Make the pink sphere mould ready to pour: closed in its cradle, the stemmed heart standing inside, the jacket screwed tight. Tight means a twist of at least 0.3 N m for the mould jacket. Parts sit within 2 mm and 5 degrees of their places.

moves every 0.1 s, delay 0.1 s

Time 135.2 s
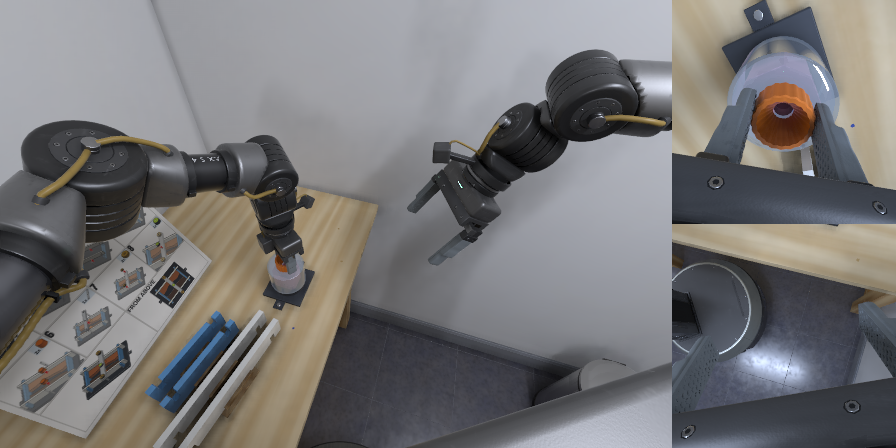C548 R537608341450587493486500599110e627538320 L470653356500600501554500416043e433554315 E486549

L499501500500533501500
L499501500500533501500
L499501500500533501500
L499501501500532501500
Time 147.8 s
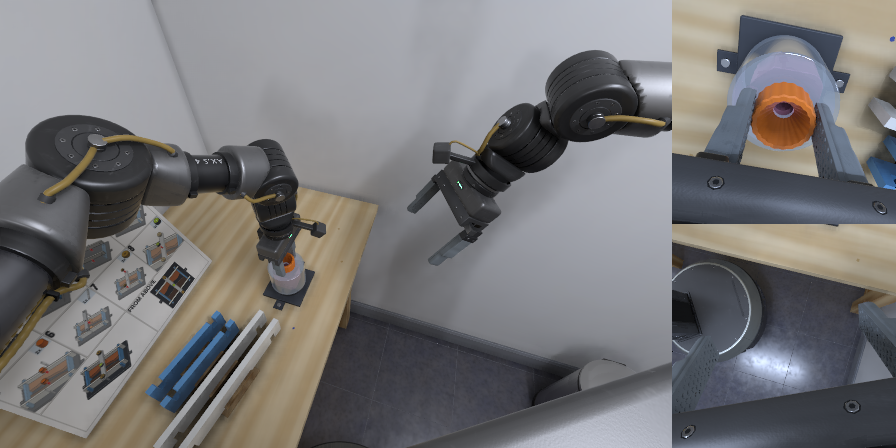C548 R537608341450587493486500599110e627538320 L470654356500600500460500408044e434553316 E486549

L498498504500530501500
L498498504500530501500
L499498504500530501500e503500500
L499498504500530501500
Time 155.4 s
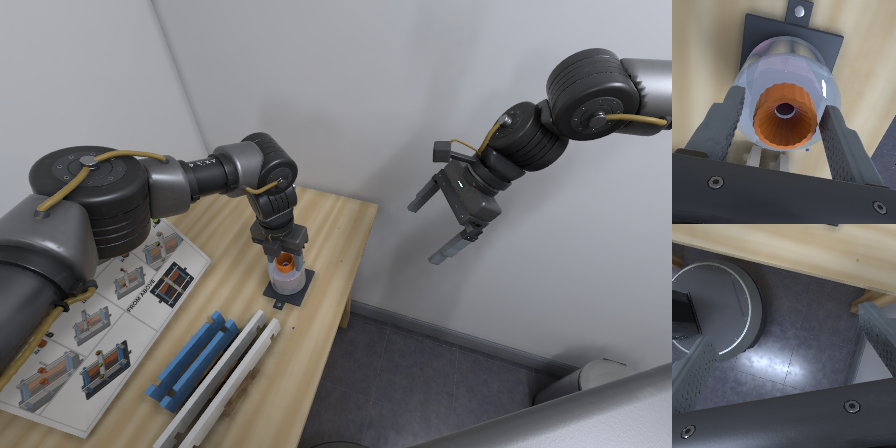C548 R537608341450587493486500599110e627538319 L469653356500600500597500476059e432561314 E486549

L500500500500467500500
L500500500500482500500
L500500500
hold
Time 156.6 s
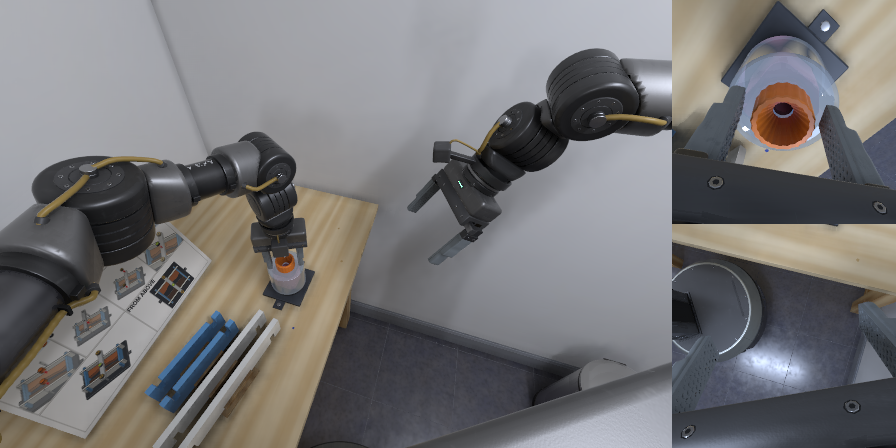C548 R537608341450587493486500599110e627538320 L469653356500600500599500515059e431564314 E486549

hold
L500500500500500500460
L500500500500500500460
L499500500500500500460
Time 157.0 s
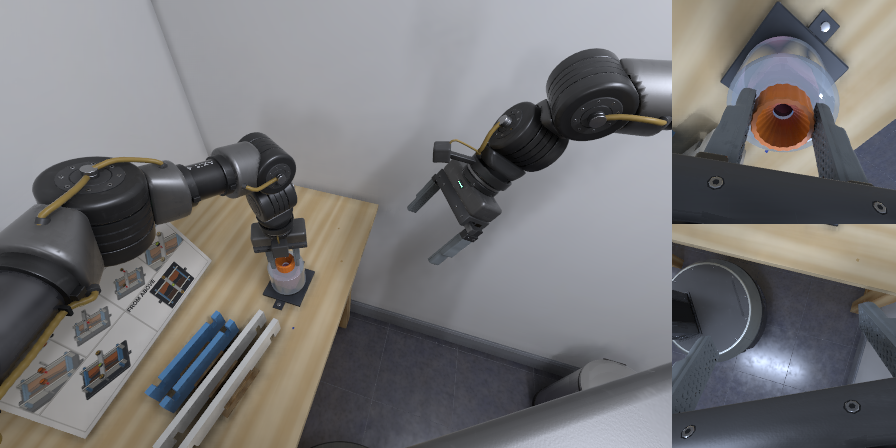C548 R537608341450587493486500599110e627538320 L469654356500600500599500514044e431564314 E486549

L499500500500500500490
L499500500500500500490
L499500500500500500490
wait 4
L499501499500503500500
L499501499500508500500
L499501499500514500500
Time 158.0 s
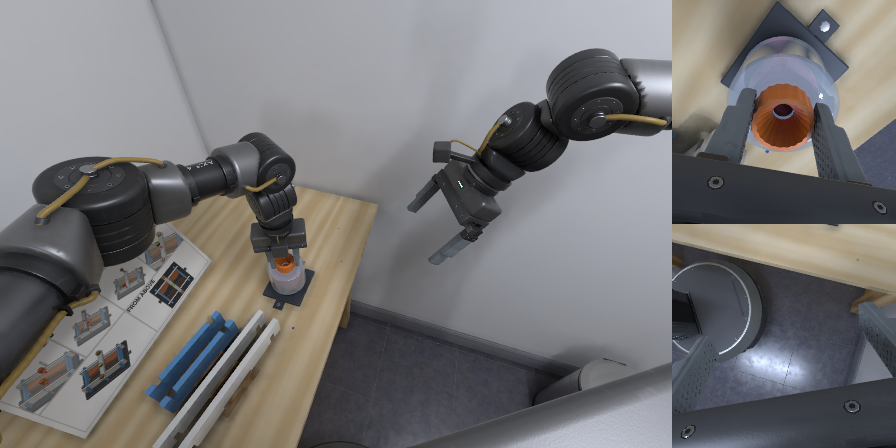C548 R537608341450586493486500599110e627538320 L469654356500600500599500513043e431564314 E486549

L499500499500518500500
L499500499500520500500
L499500499500520500500e501492501
L498499499500521500500
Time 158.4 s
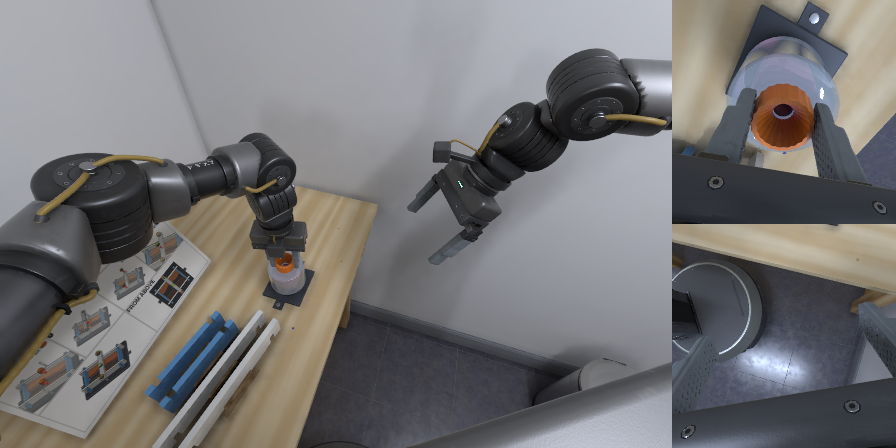C548 R537608341450586493486500599110e627538319 L469654356500600500599500490043e431563314 E486549

L498499499500521500500
L498499499500521500500
L498499499500521500500
L498499499500521500500
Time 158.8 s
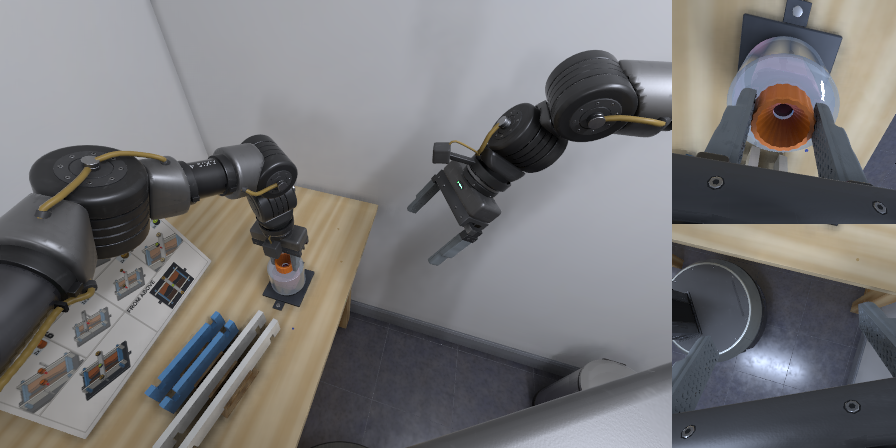C548 R537608341450586493486500599110e627538319 L469654356500600500593500464043e432561314 E486549

L498500499500521500500
L498500500500520500500
L498500500500520500500
L498500500500521500500
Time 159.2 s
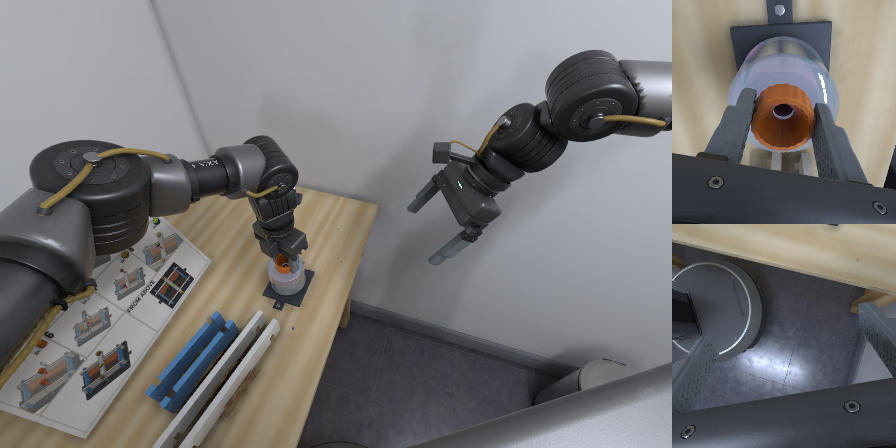C548 R537608341450586493486500599110e627538320 L469654356500600500581500441043e432560315 E486549

L498500500500521500500
L497500500500521500500
L497500500500521500500
L497499501500521500500
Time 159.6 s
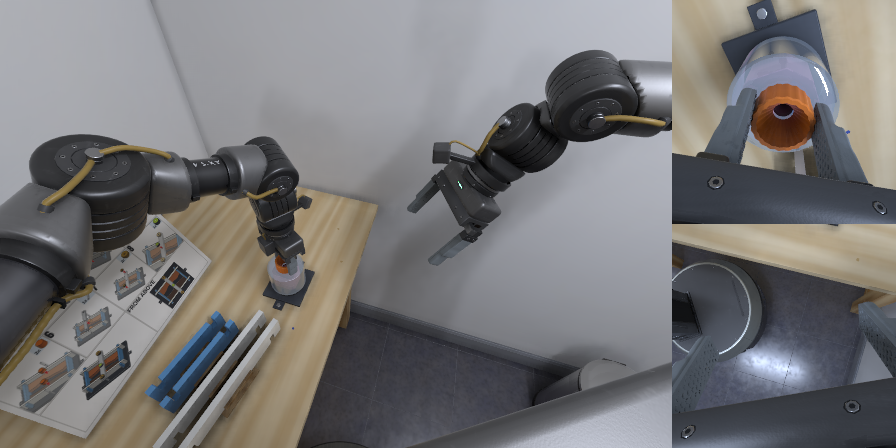C548 R537608341450586493486500599110e627538320 L470654356500600500562500421043e433558315 E486549

L497499501500521500500e502492501
L497500501500521500500
L497500501500521500500
L497500501500520500500
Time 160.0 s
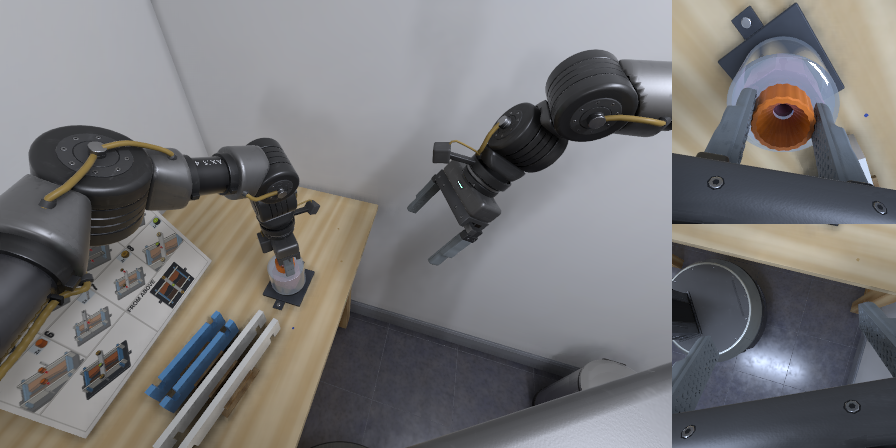C548 R537608341450586493486500599110e627538320 L470654356500600500538500408043e433556315 E486549

L496500501500520500500
L496499501500521500500
L496499501500521500500e499498501
L496500501500521500500
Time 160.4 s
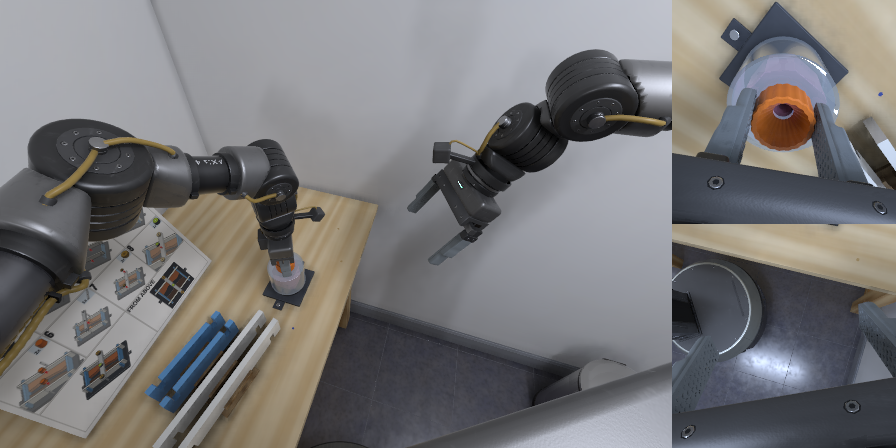C548 R537608341450586493486500599110e627538320 L470654356500600500513500401043e434554315 E486549

L496500502500521500500
L496500502500521500500e500499500
L496500502500521501500e498501500
Re500500500 L496500502500520501500e499500499
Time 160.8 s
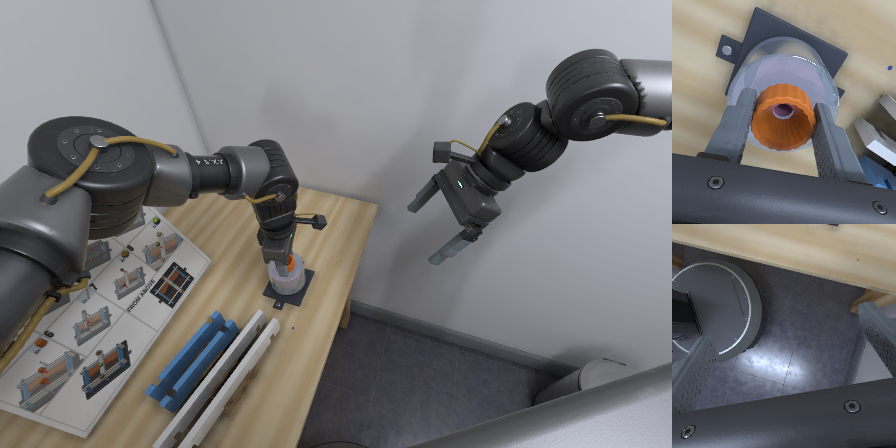C548 R537608341450586493486500599110e627538320 L470654356500600500485500401043e434553316 E486549

L496500502500520501500
L496500503501520501500
L497500503501521501500e501502500
L497500503501521501500
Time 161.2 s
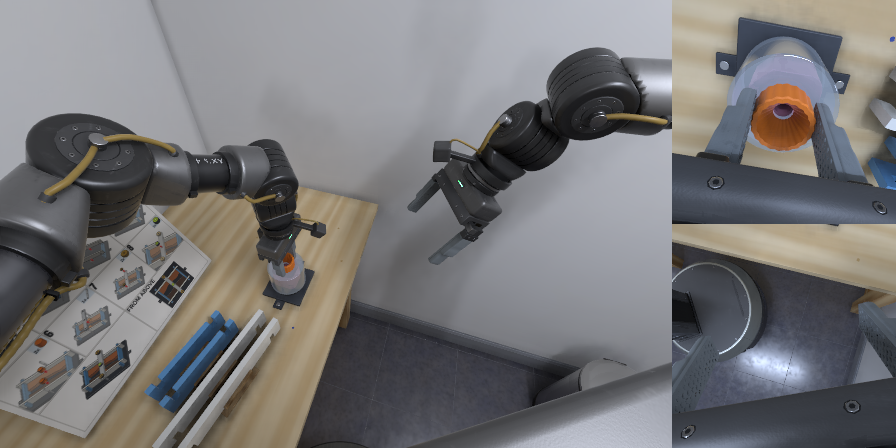C548 R537607341450586493486500599110e627537320 L470654356500600500460500408043e434553316 E486549

L497500504501521500500
L497500504501520500500
L497500504501521500500e499501501
L497500504501521500500e498502501
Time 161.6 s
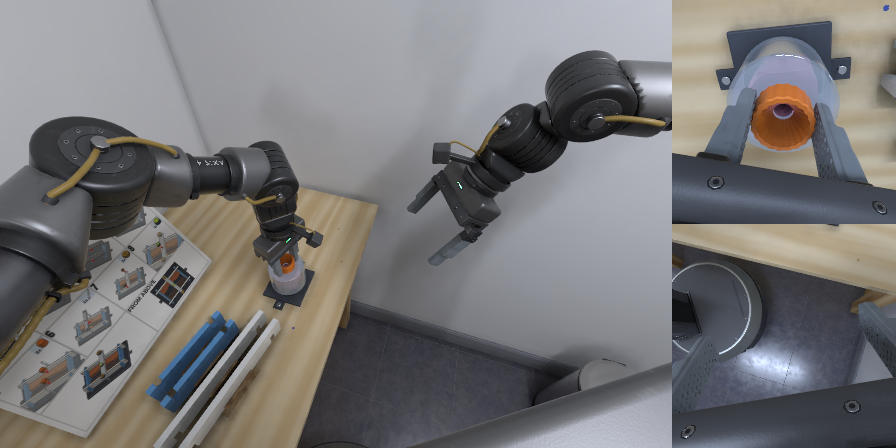C548 R537608341450586493486500599110e627538320 L470655356500600500437500422043e434553316 E486549

L497500505501521500500e499502501
L497500505501520500500e499502501
L497500505501520500500
L497500505501520500500
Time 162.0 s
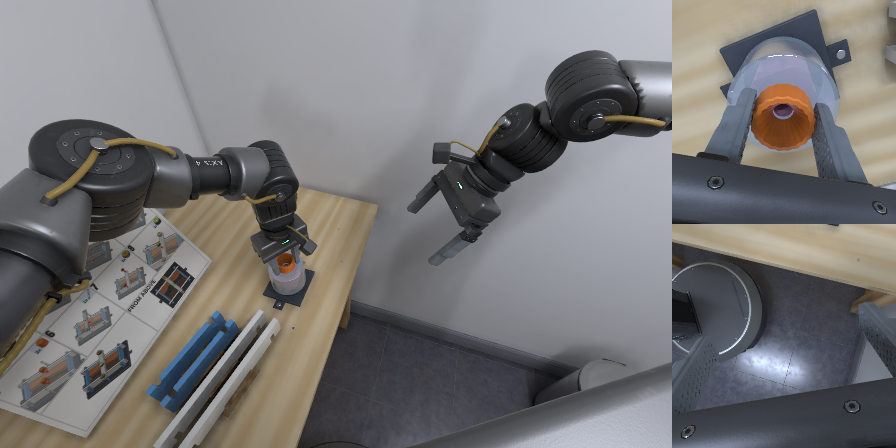C548 R537608341450587493486500599110e627538320 L470654356500600500419500442043e434554316 E486549

L497500505501521500500e500497500
L498500505501521500500e500500500
L498500505501521500500e500501501
L498500505501521500500e500499500
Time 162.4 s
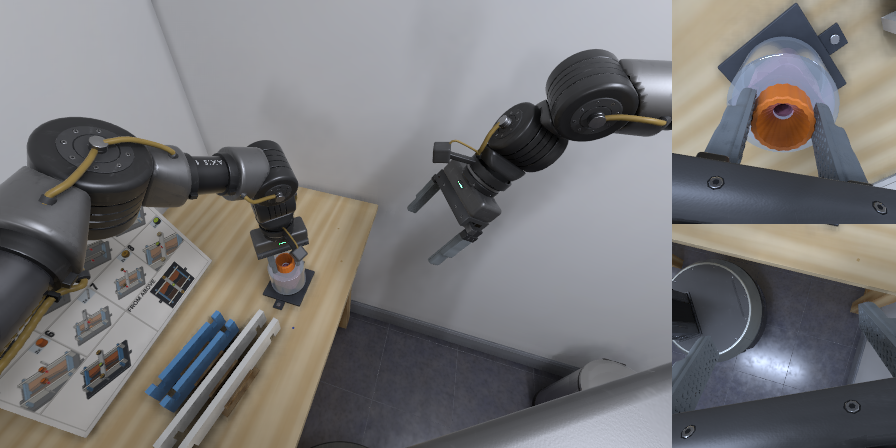C548 R537608341450587493486500599110e627538320 L470654355500600500406500465043e434554316 E486549

L498501504501521500500
L498501504501520500500e499500500
L499501505501520500500e501500500
L499501505501521500500e501501500
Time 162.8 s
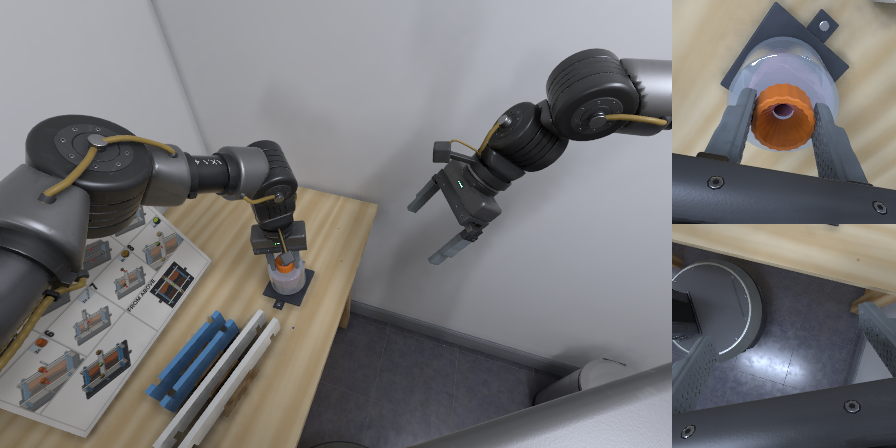C548 R537608341450586493486500599110e627538320 L469654355500600500400500491043e434553316 E486549

L499501505501521500500e502500501
L499501505501521500500e499503500
L499501505501521500500e499502500
L500501505501521500500e501501500
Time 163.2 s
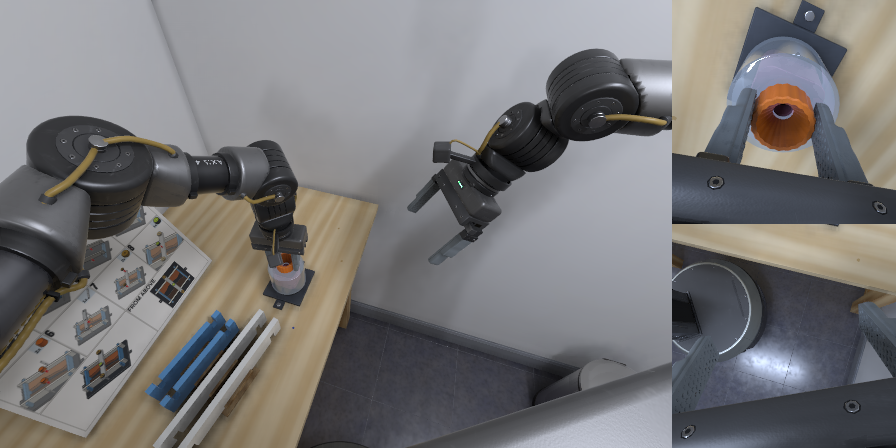C548 R537608341450587493486500599110e627538320 L469654355500600500402500518043e434553316 E486549

L500501505501520500500e501502500
L500501505501520500500e501501500
L500501505501521500500e502499501
L500501505501521500500e502499501
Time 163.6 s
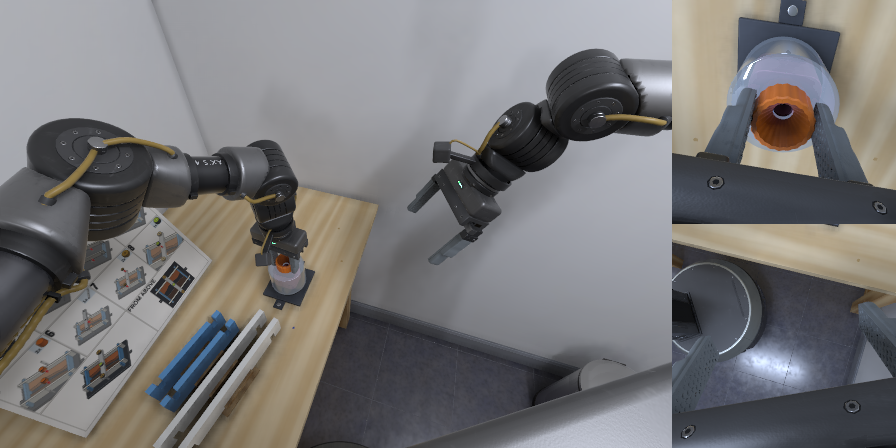C548 R537608341450587493486500599110e627538320 L469654355500600500410500543043e434554316 E486549

L500501505501521500500e501502501
L501501505501521500500e501501499
L501501504501521500500e502498500
L501501504501521500500e502499501
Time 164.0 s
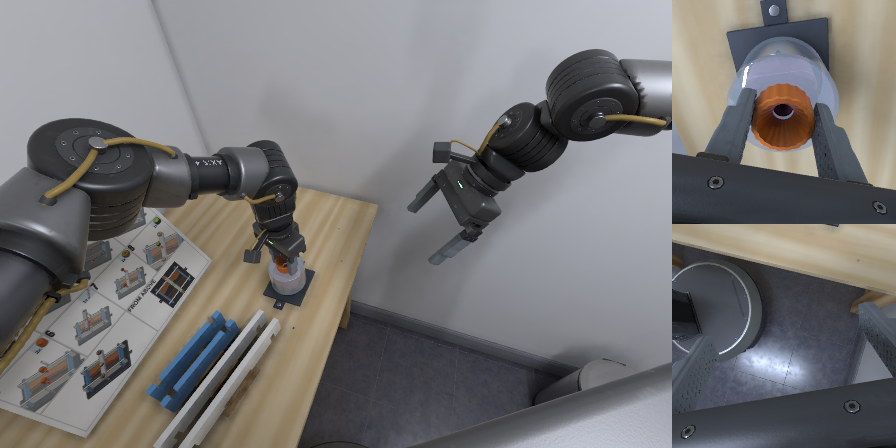C548 R537608341450587493486500599110e627538320 L469655356500600500425500566043e434554316 E486549

L501501504501521500500e501501501
L502501504501521500500e501504501
L502502504501521500500e501503499
L502502504501520500500e502504501
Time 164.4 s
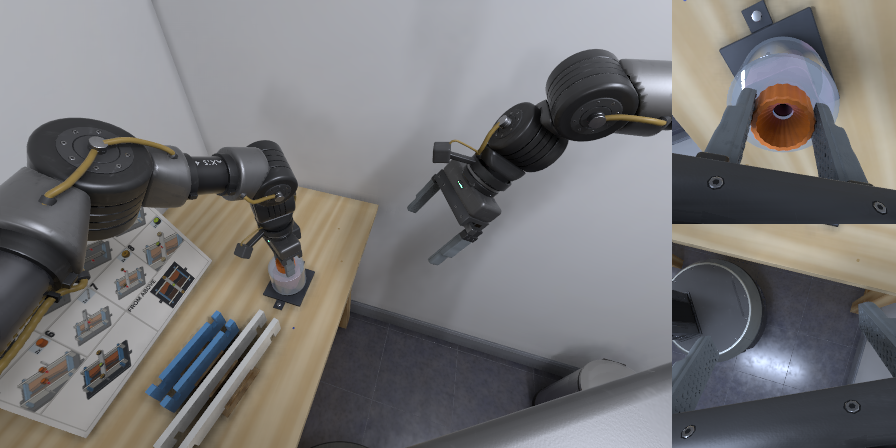C548 R537608341450587493486500599110e627538320 L469655356500600500445500583043e434554316 E486549

L502501504501521500500
L502501504501521500500
L502501504501521500500e502501501
L502501503501521500500e501502501
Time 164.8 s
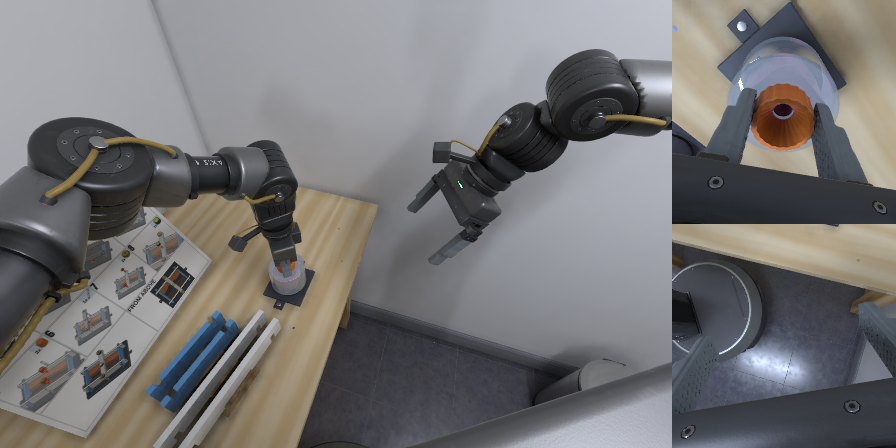C548 R537608341450587493486500599110e627538320 L469655356500600500469500595043e434554316 E486549

L502501503501521500500
L502501503500521500500
L502501503500521500500e503500499
L503501503500521500500
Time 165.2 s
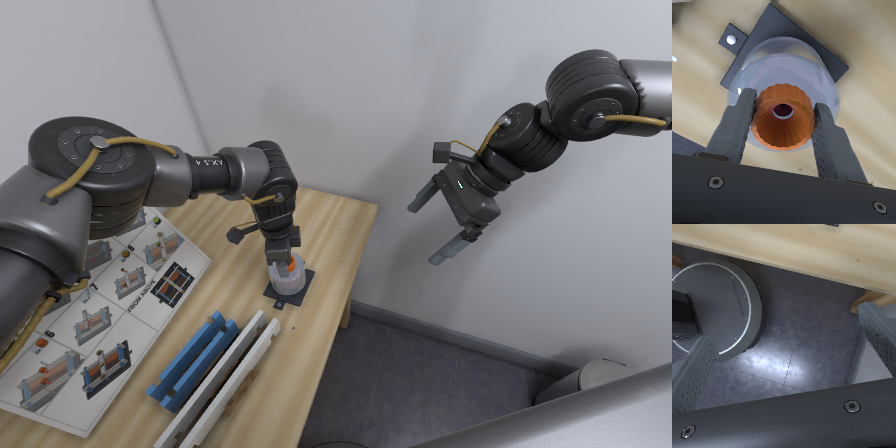C548 R537608341450587493486500599110e627538320 L469655356499600500495500600043e435553316 E486549

L503501502500520500500e501503500
L503501502500517500500
L503501502500513500500
L503501502500508500500
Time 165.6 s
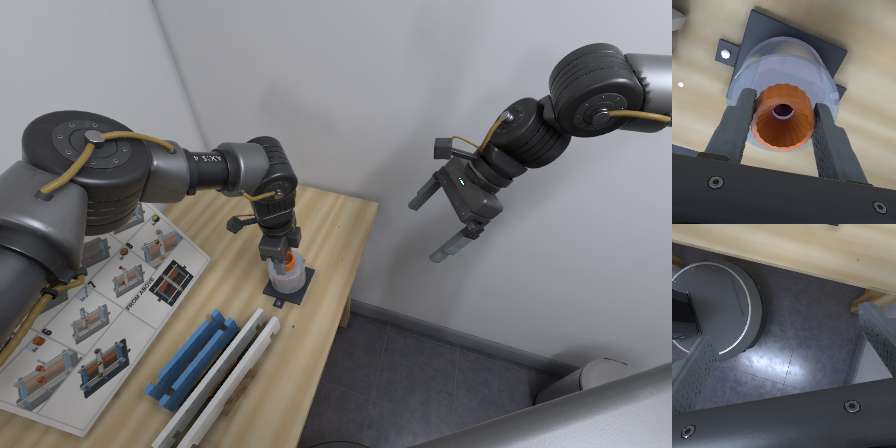C548 R537606341450587493486500599110e628537320 L469653356499600500519500598043e435552316 E486549

hold
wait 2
L500500501500500500500
hold
hold
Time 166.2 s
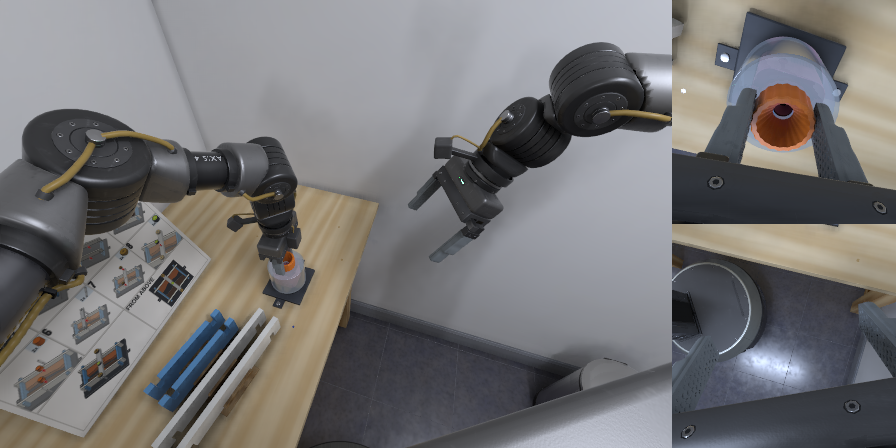C548 R537606341450587493486500599110e628537320 L469653356499600500523500597043e435551316 E486549

hold
L501500501500500500516
hold
hold
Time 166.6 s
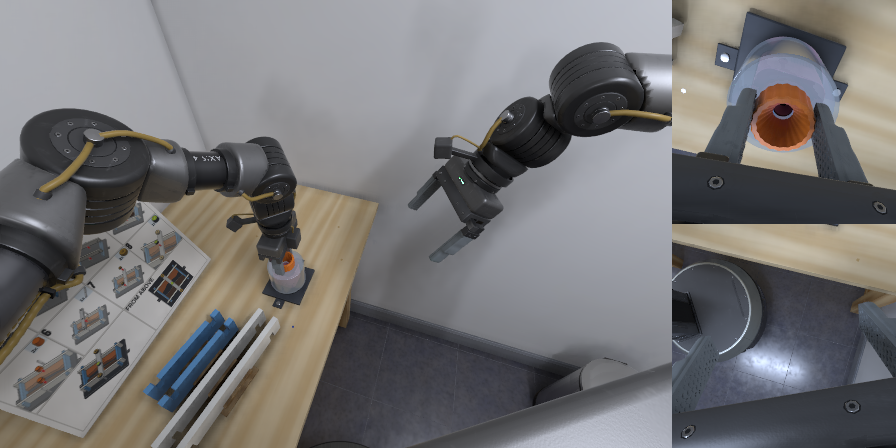C548 R537606341450587493486500599110e627537319 L469653356499600500523500597047e434551315 E486549

hold
L500501499500497500500
L501501500500488499500
L501501501500474499500
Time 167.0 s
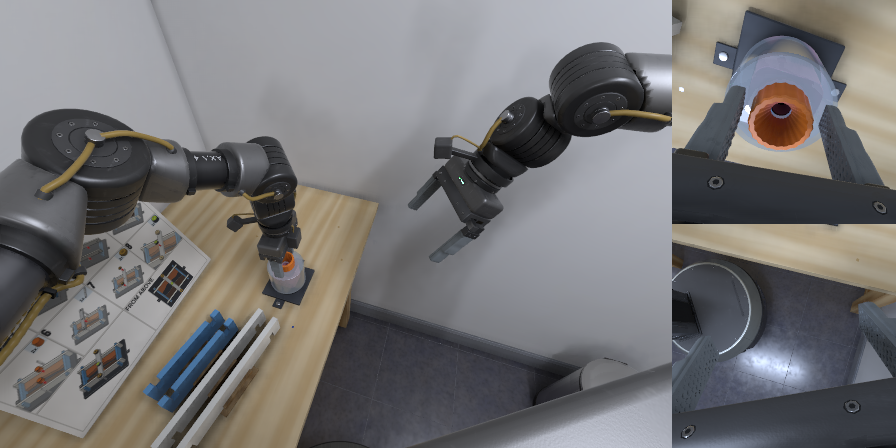C548 R537606341450587493486500599110e627537319 L469653356499600500521500598059e434551315 E486549

L502501501500459500500
L501501500500449500500
L501501500501445500500
L499501500501444500500
